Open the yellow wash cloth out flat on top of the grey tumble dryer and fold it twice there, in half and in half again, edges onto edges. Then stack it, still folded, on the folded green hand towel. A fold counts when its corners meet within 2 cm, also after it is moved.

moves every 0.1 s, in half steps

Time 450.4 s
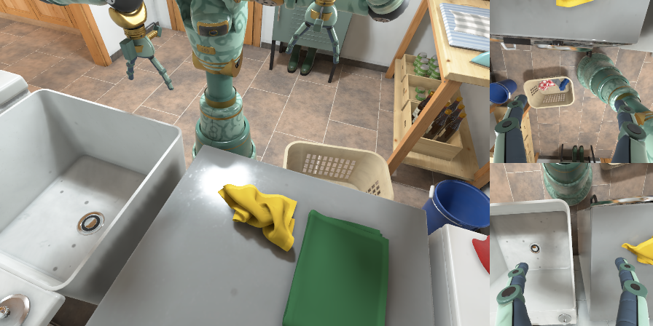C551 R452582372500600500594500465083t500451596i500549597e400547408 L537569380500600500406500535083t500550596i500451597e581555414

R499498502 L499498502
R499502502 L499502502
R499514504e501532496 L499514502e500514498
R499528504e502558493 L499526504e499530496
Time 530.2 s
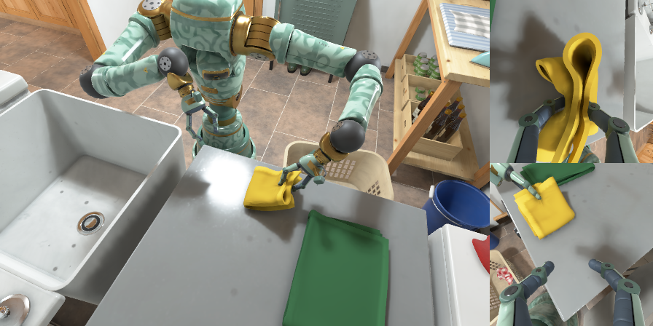C551 R481610362543571444421500439034t500477596i500522597e406603402 L527625336436573477423441526010t500512597i500491597e578591405

L484462502491500471500
L484460502489500474500
L486464501490500476500
L488474501493500481500
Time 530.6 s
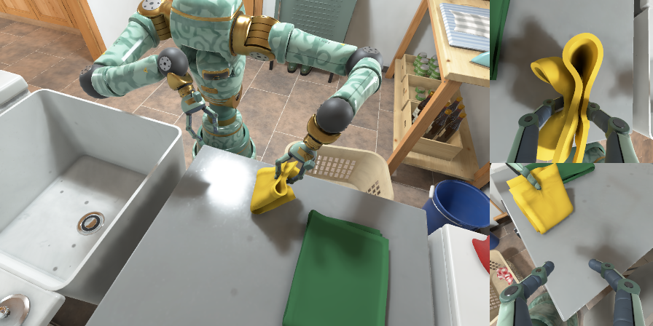C551 R481610362543571444421500439034t500477596i500522597e406603402 L524618336452583471413460529010t500512597i500491597e577587403

L492482502497500488500
L497490503
hold
hold
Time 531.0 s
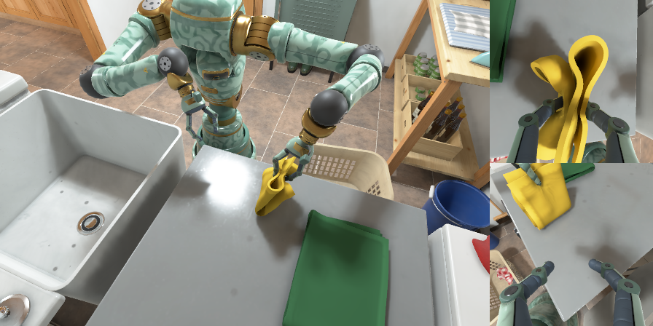C551 R481610362543571444421500439034t500477596i500522597e406603402 L523616335457585470411465530010t500512597i500491597e576586401

hold
hold
hold
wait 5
L502488491500500498500
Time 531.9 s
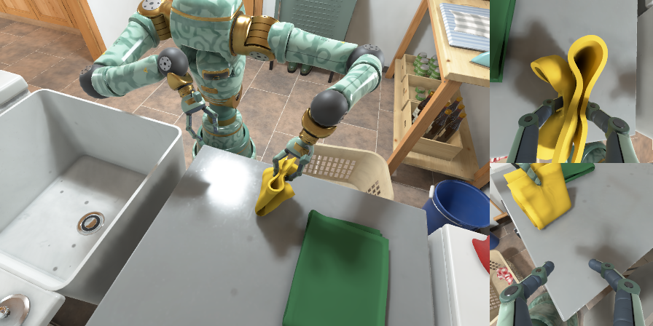C551 R481610362543571444421500439034t500477596i500522597e406603402 L523616335457585470411465530010t500512597i500491597e576586401

L508478475499502496500
L516466457496502493500
L520456441496502491500e471454458
L521452429496504491500e461452450
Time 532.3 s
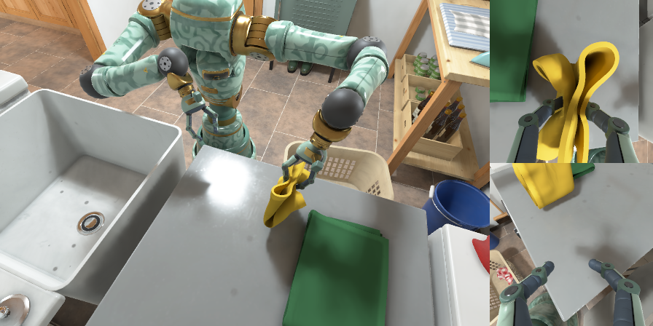C551 R481610362543571444421500439034t500477596i500522597e406603402 L527608324461587469410471532010t500512597i500491597e573578395

L522458422496504493500e451454444
L520478423498502492500
L521498429496500491500
L531516443494500485500
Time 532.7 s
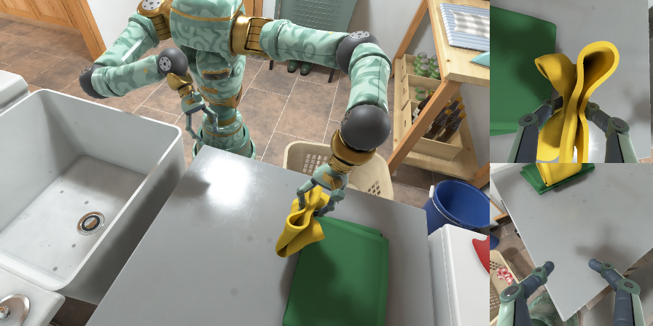C551 R481610362543571444421500439034t500477596i500522597e406603402 L533605306466588467409478534010t500511597i500490597e562570384

L542530461493500479500
L549538473489500474500
L551540481486500470500
L549540483486500469500
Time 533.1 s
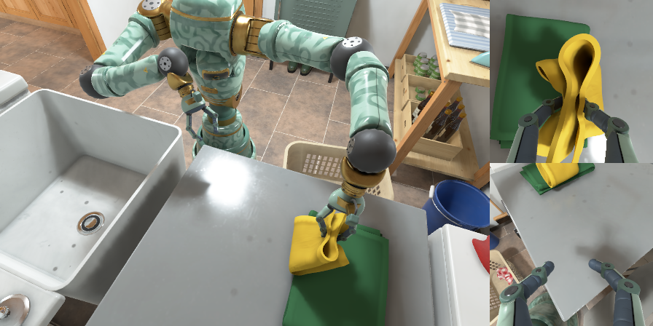C551 R481610362543571444421500439034t500477596i500522597e406603402 L544614300485590460406500535010t500511597i500490597e558572380

L550542485487500466500
L550540485487500466500
L550536485488500468500
L546530486489500474500
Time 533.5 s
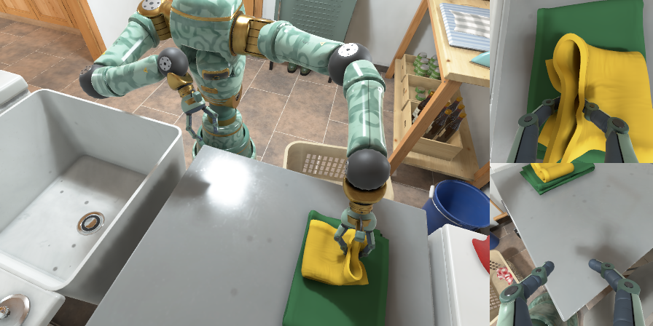C551 R481610362543571444421500439034t500477596i500522597e406603402 L556623295507588452410526534009t500511596i500490597e557574379

L540524488493500479500
L529514493495500487500
L516508498496500493500
L507502502
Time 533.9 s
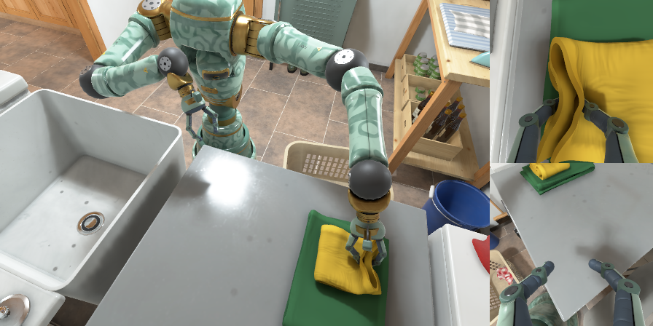C551 R481610362543571444421500439034t500477596i500522597e406603402 L562627293514585449412535533008t500510596i500491597e556576378

hold
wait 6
L499496504i500508497
L501494504t500500499i500502499
L503494503t500511500i500489500
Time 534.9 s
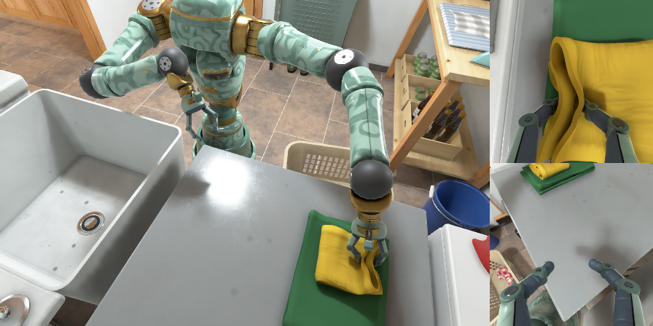C551 R481610362543571444421500439034t500477596i500522597e406603402 L562626293514585449412535533010t500512596i500490597e556576378

L503494503t500519500i500480500
L504494501t500518500i500480500
L504492501t500511500
L503492503i500494499
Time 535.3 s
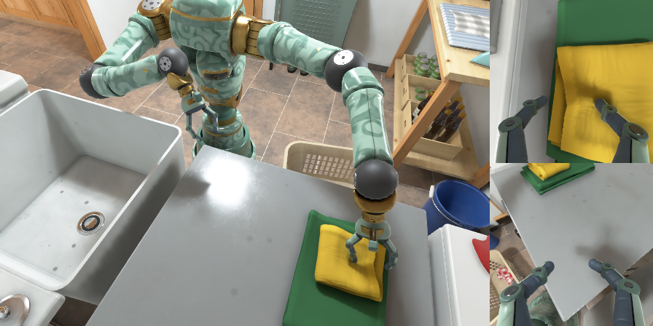C551 R481610362543571444421500439034t500477596i500522597e406603402 L563625293514585449412535533048t500530596i500471597e556576377

L503494503t500502500e488492495
L505494503
L504492501
L505494503
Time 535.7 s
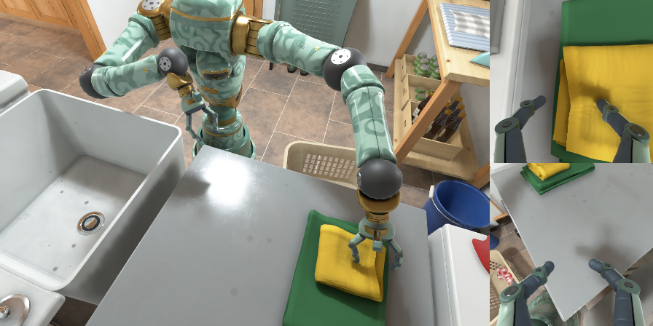C551 R481610362543571444421500439034t500477596i500522597e406603402 L565625292514585449412535533050t500531596i500470597e555575377

L503494503t500499500
L505492503
L502492501
hold
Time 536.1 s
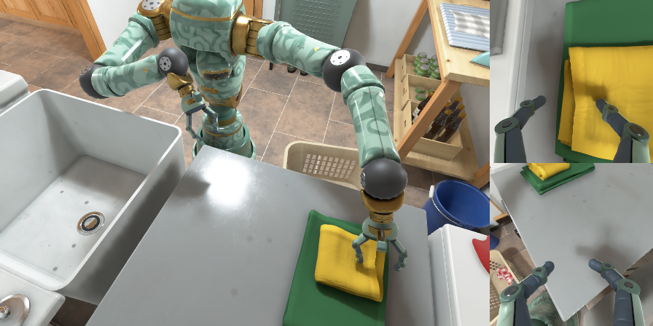C551 R481610362543571444421500439034t500477596i500522597e406603402 L566624292514585449412535533050t500530596i500470596e554575376

L499496504
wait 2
L503490503
L507482502
L516470506500500506500
